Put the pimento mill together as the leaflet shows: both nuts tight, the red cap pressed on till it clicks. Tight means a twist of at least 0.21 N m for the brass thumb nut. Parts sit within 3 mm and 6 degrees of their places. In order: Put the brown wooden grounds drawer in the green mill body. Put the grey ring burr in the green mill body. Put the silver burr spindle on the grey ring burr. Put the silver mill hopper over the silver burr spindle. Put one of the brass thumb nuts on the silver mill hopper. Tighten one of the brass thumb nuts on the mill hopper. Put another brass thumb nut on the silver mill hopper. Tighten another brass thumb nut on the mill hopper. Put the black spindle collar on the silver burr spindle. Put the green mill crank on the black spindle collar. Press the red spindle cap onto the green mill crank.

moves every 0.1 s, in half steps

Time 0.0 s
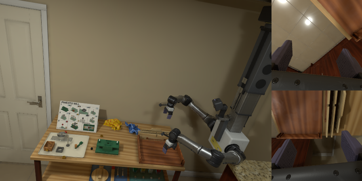C524 R617738649491599495480503598094e677714707 L610760550497600507583498556094e679721500

hold
R500498500 L500498500
R500494500e500494500 L500494500e500494500
R500486500e500486500 L500486500e500486500
R500478500e500478500 L500478500e500478500
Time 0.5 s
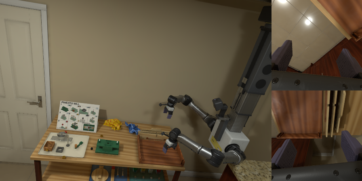C524 R617737649491599495480503598094e677713707 L610759550497600507583498556094e679720500

R500472500e500472500 L500472500e500472500
R500466500e500466500 L500466500e500466500
R500460500e500460500 L500460500e500460500
R500454500e500456498 L500454500e500456502
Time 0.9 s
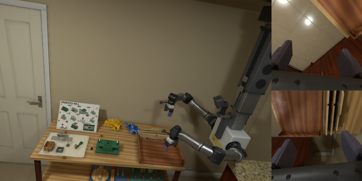C524 R617730649491599495480503598094e677706707 L610752550497600507583498556094e679713500

R500450500e500456498 L500450500e500456502
R500452500e500456498 L500454500e500458502
R500456500e500458498 L500456500e500458502
R500462500e500462500 L500462500e500460500
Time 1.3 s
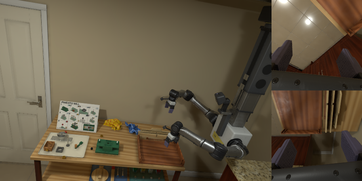C524 R617720649491599495480503598094e677697706 L610742550497600507583498556094e679704500

R500462500e500462500 L500462500e500460500
R500462500e500462500 L500462500e498462500
R500460500e500460500 L500460500e500462500
R500460500e500460500 L500460500e500462500
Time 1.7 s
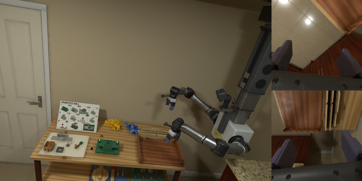C524 R617712649491599495480503598094e677689706 L610734550497600507583498556094e679696500

R500460500e500460500 L500462500e500460500
R500462500e500460500 L500462500e500460500
R500462500e500460500 L500462500e500460500
R500462500e500462500 L500460500e500460500
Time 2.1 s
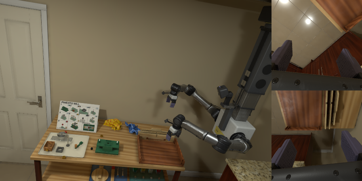C524 R617704649491599495480503598094e677681706 L610726550497600507583498556094e679688500

R500460500e498462500 L500460500e500460500
R500460500e500460500 L500458500e500460500
R500458500e500458500 L500458500e500460500
R500458500e500458500 L500458500e500460500
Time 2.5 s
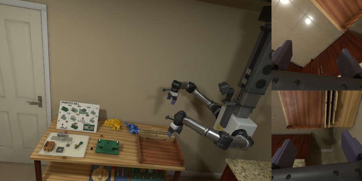C524 R617695649491599495480503598094e677673706 L610717550497600507583498556094e679679500

R500458500e500458500 L500460500e500458500
R500460500e500458500 L500460500e500458500
R500458500e500458500 L500458500e500458500
R500458500e500458500 L500458500e500458500
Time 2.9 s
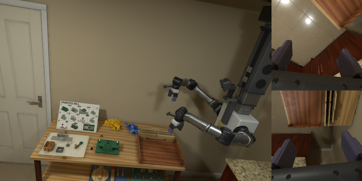C524 R617687649491599495480503598094e677664706 L610709550497600507583498556094e679671500

R500458500e500458500 L500458500e500458500
R500460500e500460500 L500460500e500460500
R500462500e500462500 L500462500e500462500
R500462500e500462500 L500462500e500462500
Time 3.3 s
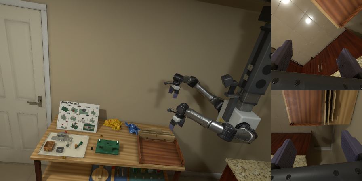C524 R617678649491599495480503598094e677656706 L610700550497600507583498556094e679662500

R500462500e500462500 L500462500e500462500
R500460500e500460500 L500460500e500460500
R500460500e500460500 L500462500e500460500
R500462500e500460500 L500462500e500460500
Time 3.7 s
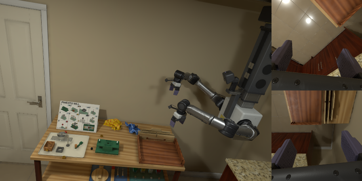C524 R617670649491599495480503598094e677647706 L610692550497600507583498556094e679654500

R500462500e500462500 L500462500e500462500
R500464500e500462500 L500462500e500462500
R500460500e498462500 L500460500e500462500
R500460500e498460500 L500460500e500460500
